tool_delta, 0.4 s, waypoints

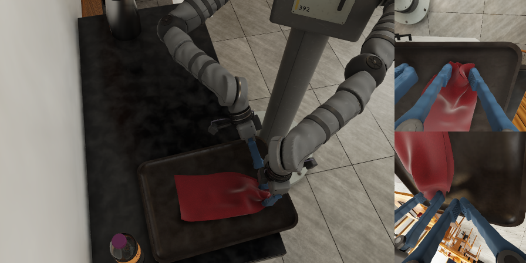R 189 929 465, 37 80 -48, -4 53 85, 0. L 205 941 370, -1 100 0, 9 0 -100, 36. Camera 1865, 0 85 53, 100 0 0

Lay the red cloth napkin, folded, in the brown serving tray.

R500500500 L501503506499501500495
